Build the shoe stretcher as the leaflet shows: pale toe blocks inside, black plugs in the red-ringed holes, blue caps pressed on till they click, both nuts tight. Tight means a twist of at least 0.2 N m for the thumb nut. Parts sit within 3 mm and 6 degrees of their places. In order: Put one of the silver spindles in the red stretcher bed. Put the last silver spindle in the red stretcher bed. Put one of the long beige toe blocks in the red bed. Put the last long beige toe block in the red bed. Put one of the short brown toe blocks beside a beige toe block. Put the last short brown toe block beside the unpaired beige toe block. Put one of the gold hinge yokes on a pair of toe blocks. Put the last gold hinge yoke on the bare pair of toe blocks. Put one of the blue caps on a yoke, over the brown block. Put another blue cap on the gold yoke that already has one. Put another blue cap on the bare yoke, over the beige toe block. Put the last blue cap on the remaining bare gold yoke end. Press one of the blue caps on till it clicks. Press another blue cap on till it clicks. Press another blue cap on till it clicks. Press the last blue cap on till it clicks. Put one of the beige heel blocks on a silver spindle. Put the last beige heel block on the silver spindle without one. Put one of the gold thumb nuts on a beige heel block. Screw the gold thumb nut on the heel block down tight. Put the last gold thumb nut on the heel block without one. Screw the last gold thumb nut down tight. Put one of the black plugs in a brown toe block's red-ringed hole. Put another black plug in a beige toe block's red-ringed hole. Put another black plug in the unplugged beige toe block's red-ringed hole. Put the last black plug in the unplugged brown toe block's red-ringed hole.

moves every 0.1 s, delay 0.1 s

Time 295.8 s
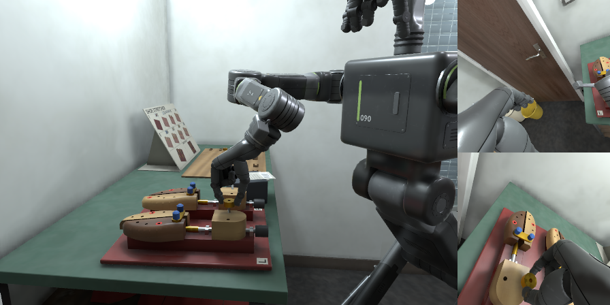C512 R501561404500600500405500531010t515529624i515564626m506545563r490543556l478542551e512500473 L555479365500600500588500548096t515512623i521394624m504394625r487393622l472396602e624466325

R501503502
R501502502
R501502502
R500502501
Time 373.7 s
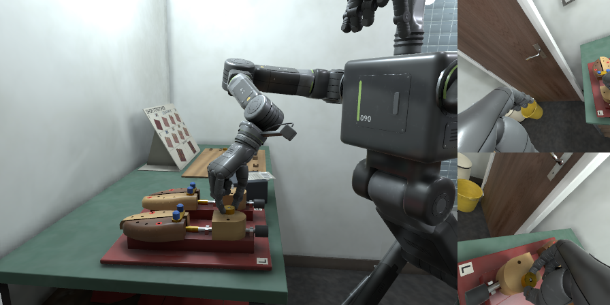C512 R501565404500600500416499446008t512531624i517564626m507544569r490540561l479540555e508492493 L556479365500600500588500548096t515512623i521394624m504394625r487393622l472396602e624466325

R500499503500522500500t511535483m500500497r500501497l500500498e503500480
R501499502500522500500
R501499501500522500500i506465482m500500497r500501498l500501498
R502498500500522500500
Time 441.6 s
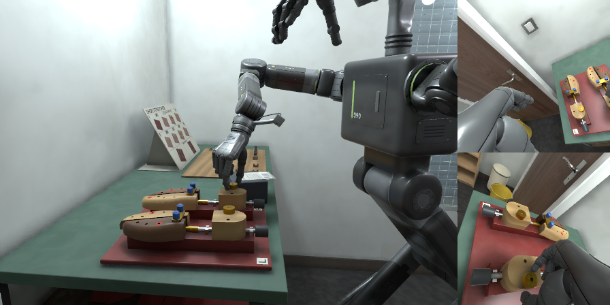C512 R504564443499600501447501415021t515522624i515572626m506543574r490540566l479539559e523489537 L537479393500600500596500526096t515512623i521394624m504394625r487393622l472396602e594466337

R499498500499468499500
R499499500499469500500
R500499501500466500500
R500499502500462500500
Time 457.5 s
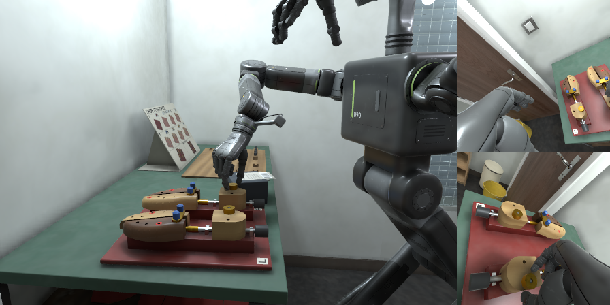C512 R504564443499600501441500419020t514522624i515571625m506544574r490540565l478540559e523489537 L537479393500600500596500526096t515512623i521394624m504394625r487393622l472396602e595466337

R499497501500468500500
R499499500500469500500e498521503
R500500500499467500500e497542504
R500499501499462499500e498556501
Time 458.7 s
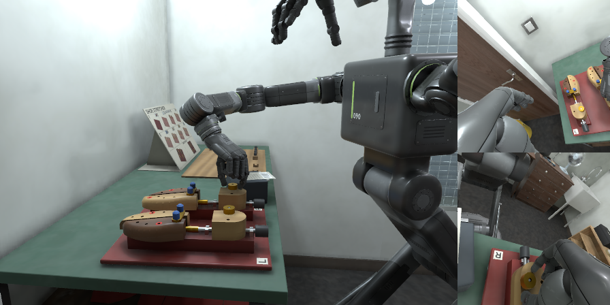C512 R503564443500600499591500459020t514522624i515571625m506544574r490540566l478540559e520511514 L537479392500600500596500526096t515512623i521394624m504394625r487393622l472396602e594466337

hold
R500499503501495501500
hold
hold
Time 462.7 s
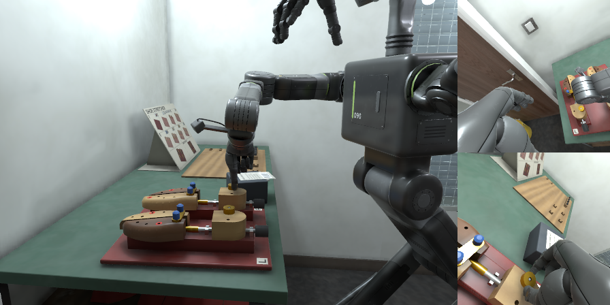C512 R504564443500600500499500600009t514531624i515565626m507545562r490543556l478542551e524502490 L537479392500600500596500526096t515512623i521394624m504394625r487393622l472396602e594466337

R500499501500500500500
hold
hold
R498499501t504515495
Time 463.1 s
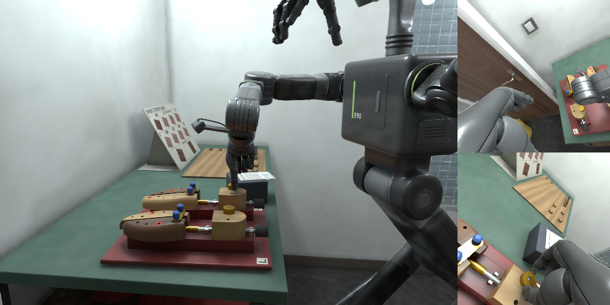C512 R505564443500600500499500600009t516531624i515565626m507545562r490543556l478542551e524502490 L537479392500600500597500526096t515512623i521394624m504394625r487393622l472396602e594466337

R500499501
hold
hold
hold
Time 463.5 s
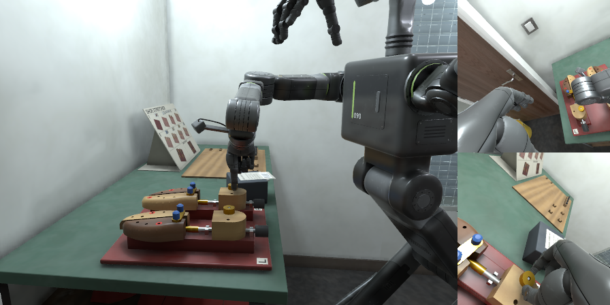C512 R505565443500600500499500600009t517531624i515565626m507545562r490543556l478542551e524502490 L537479392500600500596500526096t515512623i521394624m504394625r487393622l472396602e594466337

hold
R500499501
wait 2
R500499501
R499499501t501510498i501488497
R497498501t500502499i500497499
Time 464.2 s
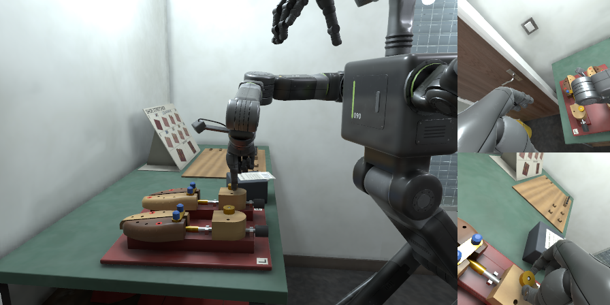C512 R505565443500600500499500600009t517531624i515564626m507545562r490543556l478542551e524502490 L537479392500600500597500526096t515512623i521394624m504394625r487393622l472396602e594466337

R496496501t500499500i500501500
R496494501t501499500i500501500
R498491501t501499500i500501500e501490499
R500489501t501498500i500502500e501487499
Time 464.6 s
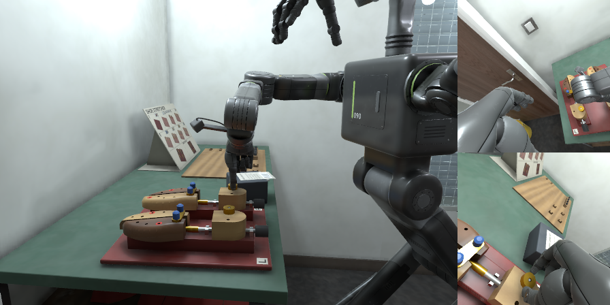C512 R504564443500600500499500600013t516528624i515567626m507545562r490543556l478542551e524501490 L537479392500600500597500526096t515512623i521394624m504394625r487393622l472396602e594466337

R501488500500493500500t500494500i500506500m500500502r500499502l500499501
R501493501500473500500t499494500m500499507r500498504l501498505e497493510
R501496501500454500500t499495500m500499508r500499503l500499503e493501522
R501499502500443500500m499499507r500499506l501499505e492499530
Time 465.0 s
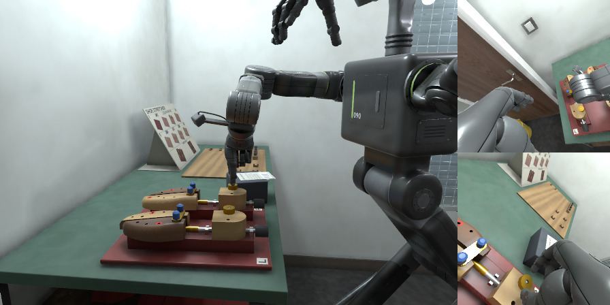C512 R503560443500600500485500599019t516524624i515572626m507544565r490542558l478541553e524497491 L537479392500600500596500526096t515512623i521394624m504394625r487393622l472396602e594465337

R501499501500442500500m499500505l500499504
R500498501500442500500m500500502r500499505
R501500501500441500500m500500502r500500502l500499502e496484541
R501499501500441500500m500500502r500500502
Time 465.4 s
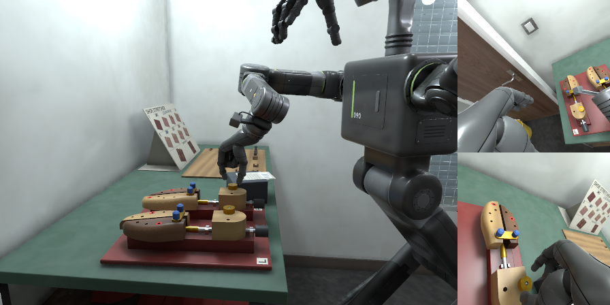C512 R503560443500600500419500559022t516522624i515573626m506543572r490541564l478539558e521494504 L537479393500600500597500526096t515512623i521394624m504394625r487393622l472396602e594465337

R502498501500441500500l501500501e500487551
R501498502500441500500
R501499502500441500500e506495552
R500498501500443500500
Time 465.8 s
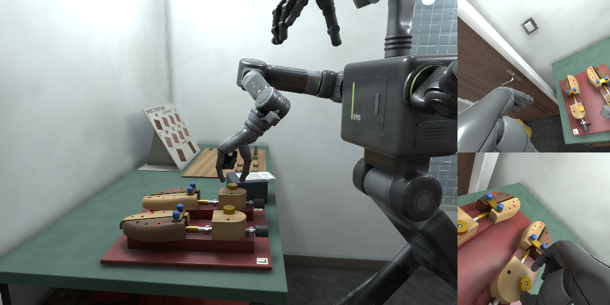C512 R504560443500600501401500483022t516521624i515573626m506543574r490541566l479539559e520490523 L537479392500600500597500526096t515512623i521394624m504394625r487393622l472396602e594466337

R501499501500446499500e508494534
R500501501499455499500
R499498501499461499500
R499498501499466499500
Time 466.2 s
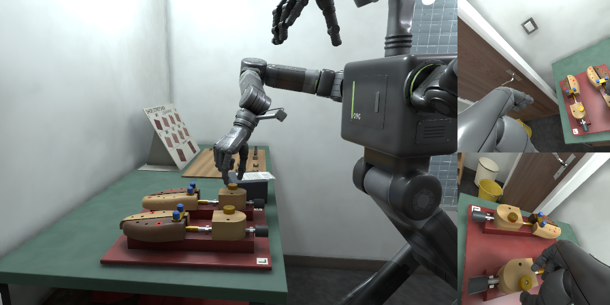C512 R504560443499600501438501422022t516521624i515573626m506543574r490541566l479539559e523488537 L537479393500600500596500526096t515512623i521394624m504394625r487393622l472396602e594466337

R499498501499474500500e501497502
R499499501499486500500
hold
hold
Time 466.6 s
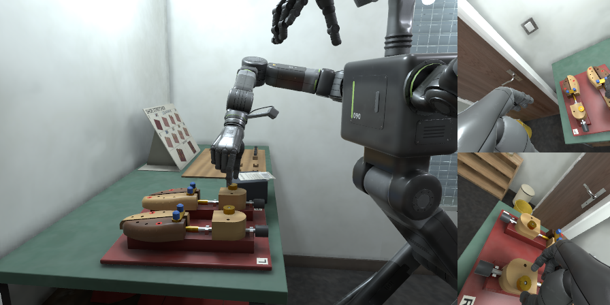C512 R503560443499600500469500405022t516521624i515573626m506543574r490541566l479539559e524487539 L537479393500600500597500526096t515512623i521394624m504394625r487393622l472396602e595466337

hold
hold
Rt499496501i501504500m500500504
Rt499486502i501515501m499505523
Rt499475501i503524500m498528544
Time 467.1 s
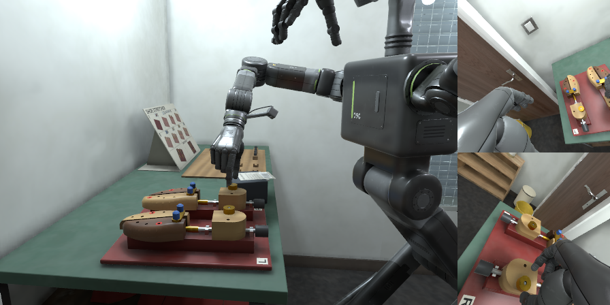C512 R503560443499600500470500405025t515519625i515575626m506543577r490541566l479539559e524487539 L537479392500600500596500526096t515512623i521394624m504394625r487393622l472396602e595466337

Rt500473498i505527498m499552544
Rt501480497i506518498m501552527
Ri506509498m502537507
Rt500495499m502518500
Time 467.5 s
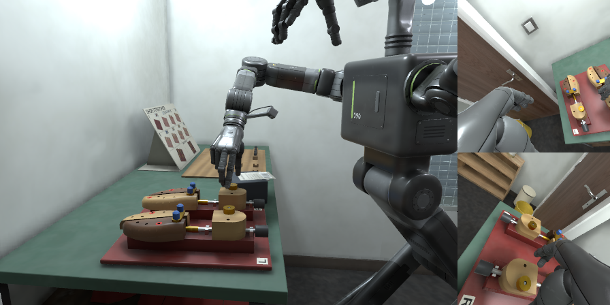C512 R503560443499600500469500405094t515490624i521605625m505594626r490541566l479539559e524487539 L537479392500600500596500526096t515512623i521394624m504394625r487393622l472396602e595466337

hold
Rt500502501i500497501m500496500
Rt500508501i500491501m500488500
Rt500511501i500489501m500488500
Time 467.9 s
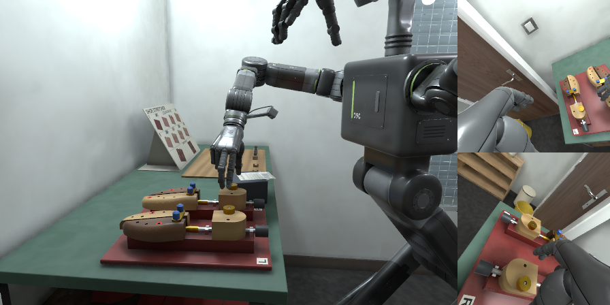C512 R503560443499600500469500405096t515489623i524604625m506602625r490541566l479539559e524487539 L537479392500600500597500526096t515512623i521394624m504394625r487393622l472396602e595466337

Rt500513501i500488500m500488500
Ri500489500m500488500
Rt500505499i500489500m500488500
Rt500503498i500489500m500488500
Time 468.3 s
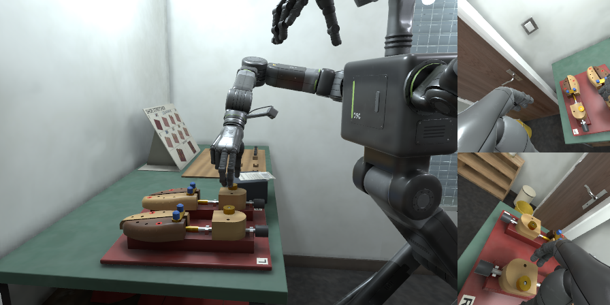C512 R503560443499600500469500405069t515503626i523588626m506586625r490541566l479539559e524487539 L537479392500600500597500526096t515512623i521394624m504394625r487393622l472396602e595466337

Rt500508499i500489500m500488500
Rt500511500i500488500m500495500
Rt500512500i500495500m500495500
Rt500511500i500495500m500497500
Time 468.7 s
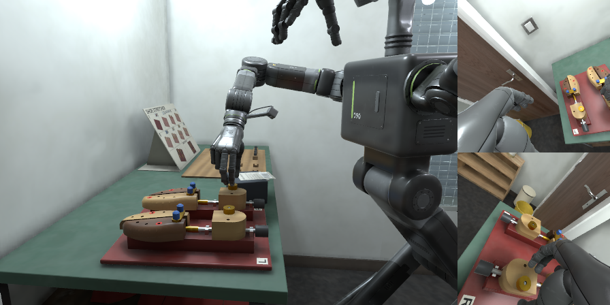C512 R503560443499600500469500405047t515512624i524574626m506575625r490541566l479539559e524487539 L537479392500600500597500526096t515512623i521394624m504394625r487393622l472396602e595466337

Rt500501500
Rt500505499i500494499m500495499r500500499l500500499
Rt500503500i500499500m500499500r500499500l500500501
Ri500499500m500499500l500499500
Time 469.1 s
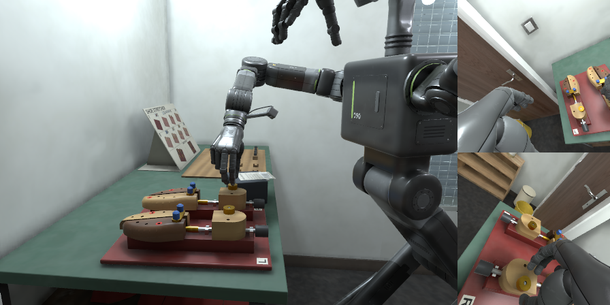C512 R503560443499600500469500405035t515519624i524569625m506570625r490541565l479539559e524487539 L537479392500600500597500526096t515512623i521394624m504394625r487393622l472396602e595466337

Rt500509499i500497499m500497499r500500498l500500498
R501500501t500501500i500501500m500501500r500501500l500501500
R501504502i500502500r500500501l500500501
R502509502499499499500m500503501
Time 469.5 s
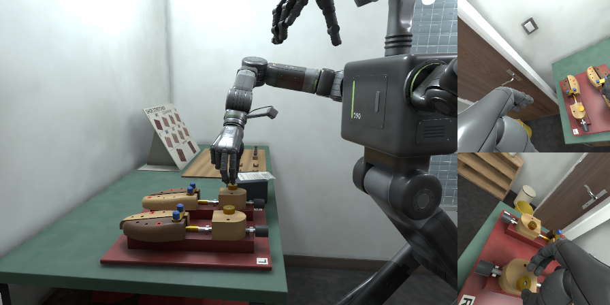C512 R503560443499600500469500405029t515525624i524569625m506569625r490540565l479539559e524487539 L537479392500600500597500526096t515512623i521394624m504394625r487393622l472396602e595466337

R501510502
R501507502
R501504501
R501502501
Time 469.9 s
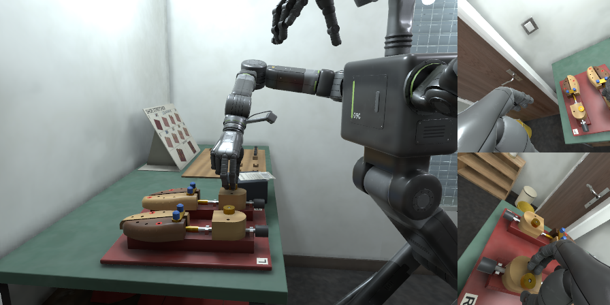C512 R504564443500600499470499405034t515522624i524571625m506571625r490540566l479539560e523490540 L537479392500600500597500526096t515512623i521394624m504394625r487393622l472396602e595466337

hold
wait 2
Rt500505500i500495500m500495500
hold
Rt500505500i500495500m500495500
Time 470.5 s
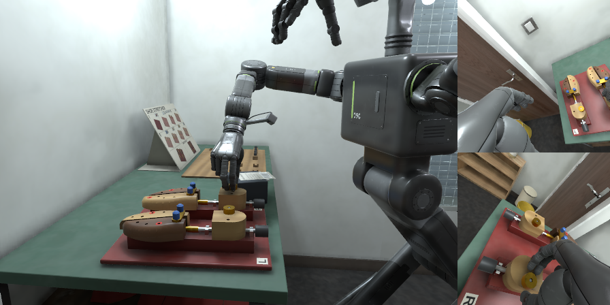C512 R504564443500600499470500405032t515523624i524570625m506570626r490540566l479539560e523490539 L537479392500600500597500526096t515512623i521394624m504394625r487393622l472396602e595466337

Rt500504500i500495500m500495500
Rt500504500i500495500m500495500
Rt500504500i500495500m500494500
R501500501501506500500t500506498i500497499m500496498r500500499l500500499
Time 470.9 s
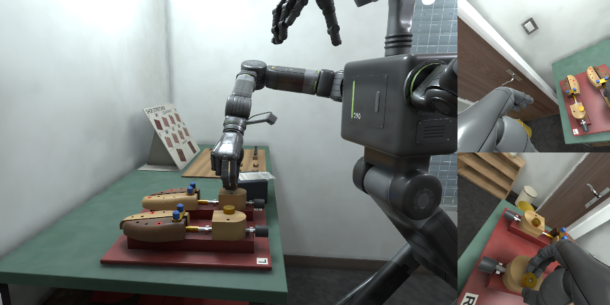C512 R504564443500600499470499405021t515528624i524564626m506564626r490540566l479539560e523490539 L537479392500600500597500526096t515512623i521394624m504394625r487393622l472396602e595466337

R501500501501517500500t502520493i498491496m499491495r500500498l501501498
R501500501500526500500t504533486i497485494m499485492r500500497l501500497
R501499501500529501500t505535484i497483493m499483491r500500497l501501497
R501498501500530501500i498482493m499483492r500500497
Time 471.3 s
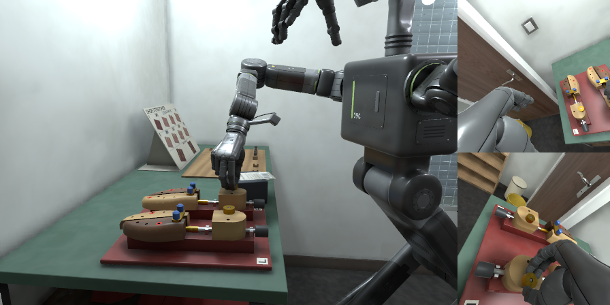C512 R504565443501600500453501412017t515530624i523563625m506562625r490540564l479539558e523489538 L537479392500600500596500526096t515512623i521394624m504394625r487393622l472396602e595466337

R500498501499531500500r500500497l501500497
R500498500499531500500i497482493r500500497l500500498e496503486
R500498500500530500500r500500497l500500498
R500498500500530500500r500500497l500500498
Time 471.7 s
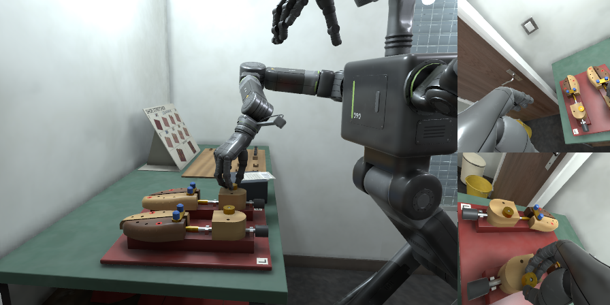C512 R504565443500600499421500438016t515531624i525562625m504561625r491540561l479539555e522492535 L537479393500600500597500526096t515512623i521394624m504394625r487393622l472396602e595466337

R500498501500530500500
R500498501500530500500t504534484r500501498l500501498
R500498501500530500500e497500471
R500498501500530500500
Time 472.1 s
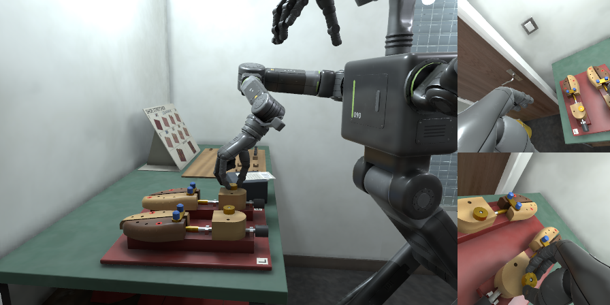C512 R504565443500600499403500475016t516531624i524562625m504561625r491540558l479540553e520494526 L537479392500600500596500526096t515512623i521394624m504394625r487393622l472396602e595465337

R500498501501530500500i497482493r499501499l500501499
R500498501501524500500
hold
R500498501500504500500t503534484r500502499
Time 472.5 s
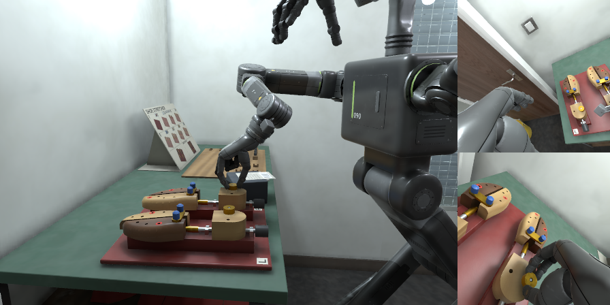C512 R504565443500600500401500513016t515531624i525562625m504561625r490541557l478541551e520495516 L537479392500600500597500526096t515512623i521394624m504394625r487393622l472396602e594466337

hold
hold
R500498501500507500500
R500498501500514500500
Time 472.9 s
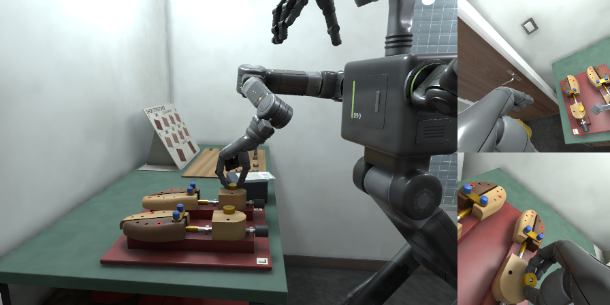C512 R504565443500600500401500517016t515531624i525562625m504561625r490543556l478541551e520495515 L537479393500600500597500526096t515512623i521394624m504394625r487393622l472396602e594466337

R500498501500518500500
R500498501500519500500e501501484
R500498502500519500500
R500498502500517500500
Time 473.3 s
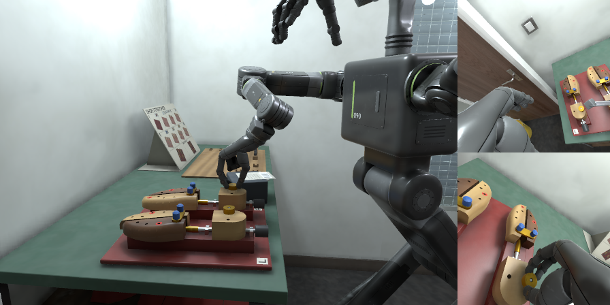C512 R504565443500600500407500537015t514531624i525562625m504561625r490543556l478541551e520497510 L537479392500600500596500526096t515512623i521394624m504394625r487393622l472396602e594466337

R500498502500511500500
R500498502500505500500
Rt506534484i496482493
hold
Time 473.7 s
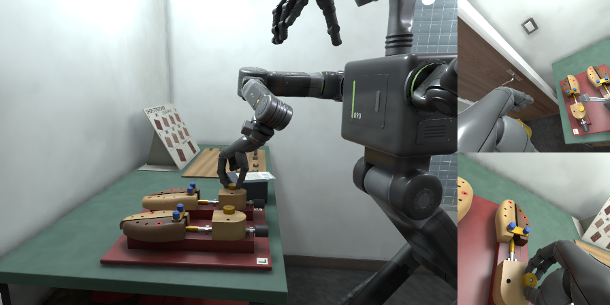C512 R504565443500600500414500552015t514531624i525562625m504561625r490543556l478541551e520498507 L537479392500600500596500526096t515512623i521394624m504394625r487393622l472396602e594465337

hold
R500498501500508500500
R500498501500515500500
R500498502500520500500
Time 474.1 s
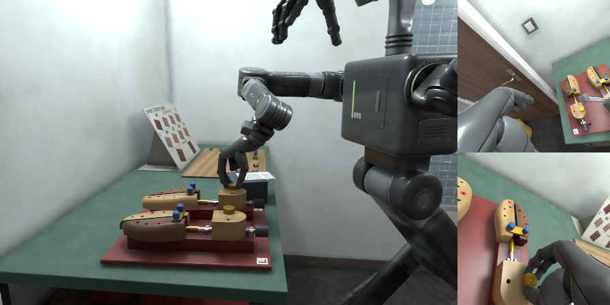C512 R504565443500600500416500554016t514531624i525562625m504561625r490543556l478541551e520498506 L537479392500600500597500526096t515512623i521394624m504394625r487393622l472396602e594465337

R500499502500520500500e502499487
R500499502500520500500e503491484
R500498502500519500500i496481492e504487483
R500498502500513500500
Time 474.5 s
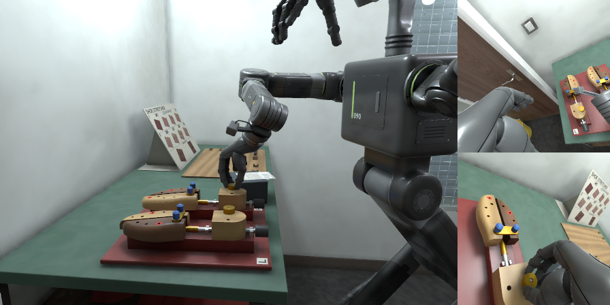C512 R504565443500600500434500575015t514531624i525562625m504561625r490543556l478541551e521498500 L537479392500600500596500526096t515512623i521394624m504394625r487393622l472396602e594466337

hold
hold
hold
R500498502500505500500e501497496
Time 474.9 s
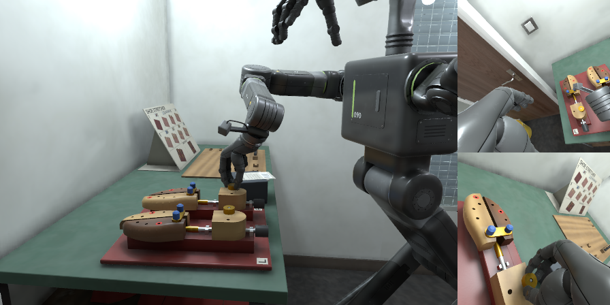C512 R504565443500600500443500582016t514531624i524561625m504561625r490543556l478541551e522496498 L537479392500600500596500526096t515512623i521394624m504394625r487393622l472396602e594465337

R500498502500511500500e501503494
R500498502500514500500e501511495
R500498502500514500500e501518496
R500498502500514500500
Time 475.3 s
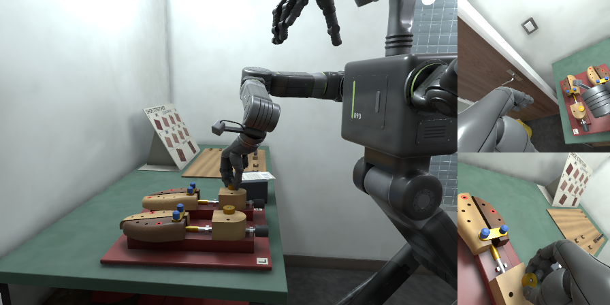C512 R504565443500600500454500589016t514531624i524561625m504561625r490543556l478541551e522498496 L537479392500600500597500526096t515512623i521394624m504394625r487393622l472396602e594466337

R501499502500513500500
R501498502500509500500
hold
Rt507535484i496480492
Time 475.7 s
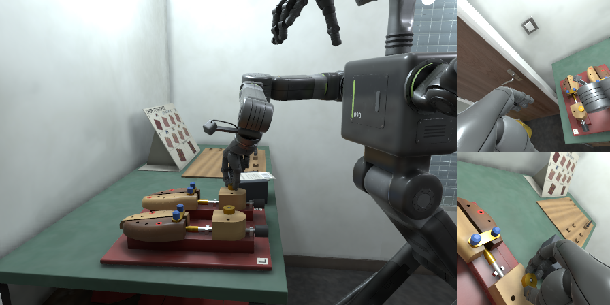C512 R504565443500600500468500595015t513531624i525561625m504561625r490543556l478541551e523502494 L537479392500600500596500526096t515512623i521394624m504394625r487393622l472396602e594465337

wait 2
Rt504519494i497490497m501492497
R500497502t499500500i499500500m500500501
Rt500499500i500501500m500501500
R501499502499496500500t500499499i500502499m500501499
R501499501499479500500t501500499i500502499m500502499e497488508
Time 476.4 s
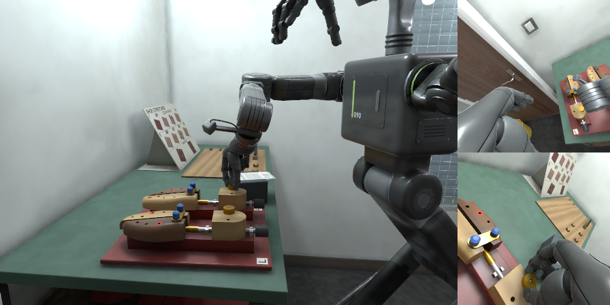C512 R503564443500600500468500595019t512528624i525562625m504562626r490543556l478541551e523502494 L537479392500600500597500526096t515512623i521394624m504394625r487393622l472396602e594465337

R501499501500460500500t500499500i500503500m500503500e496475517
R501499501500448500500t501493500i500508500m500508500r500500503l500500502
R501499502500445500500t501493501i499507501m501507501r500499504l500499503
R501500502500445500500t502495500m502505500r500498507l501498506
